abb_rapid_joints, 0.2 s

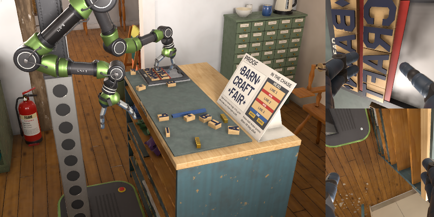R joints 10 -58 142 -1 -107 -3, 108 -225 96, 27 -3 -96, 96 -11 27, 126, tips 0 -75 146, 12 74 147, -12 74 147. L joints 22 13 86 7 -80 160, 501 394 58, -34 -1 -94, 94 3 -34, 64, tips 0 40 146, 12 -41 147, -12 -41 146. Torso joints 755. Base. Camera -93 -1599 876, 25 85 -47, 96 -29 -1
T_ROB_R: MoveAbsJ [9.8,-58.4,141.5,-1.3,-107.4,-3.2], vmax, fine, tool0;
T_ROB_R: g_MoveTo 126.1;
T_ROB_R: Set_thumb [0.0,-74.9,145.6];
T_ROB_R: Set_index [11.5,73.7,146.7];
T_ROB_R: Set_middle [-11.5,73.7,146.7];
T_ROB_L: MoveAbsJ [21.8,12.7,85.8,6.6,-79.6,159.8], vmax, fine, tool0;
T_ROB_L: g_MoveTo 64.0;
T_ROB_L: Set_thumb [0.0,40.4,145.6];
T_ROB_L: Set_index [11.5,-40.7,146.8];
T_ROB_L: Set_middle [-11.5,-40.7,146.5];
Set_torso [755.0];
Set_base [0.0,0.0,0.0];

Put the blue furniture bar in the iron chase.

T_ROB_R: MoveAbsJ [9.9,-58.4,141.5,-1.3,-107.4,-3.3], vmax, fine, tool0;
T_ROB_R: Set_index [11.5,73.6,146.8];
T_ROB_R: Set_middle [-11.5,73.6,146.8];
T_ROB_L: MoveAbsJ [21.4,12.9,89.8,6.6,-83.7,160.3], vmax, fine, tool0;
T_ROB_L: g_MoveTo 65.3;
T_ROB_L: Set_thumb [0.0,41.5,145.8];
T_ROB_L: Set_index [11.5,-41.1,146.8];
T_ROB_L: Set_middle [-11.5,-41.1,146.5];
Set_base [0.0,0.1,0.0];
